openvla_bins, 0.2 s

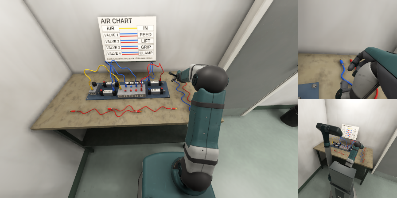R 225 -189 904, -30 25 92, 56 -74 38, 18, tips 17 24 107, 17 70 108, 6 44 75. Base. Head 0 49. Camera 1473, 0 -66 -75

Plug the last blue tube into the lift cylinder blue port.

142 104 156 122 124 156 48 128 128 128 128 128 128 128 128 128 128 128 128 128 128
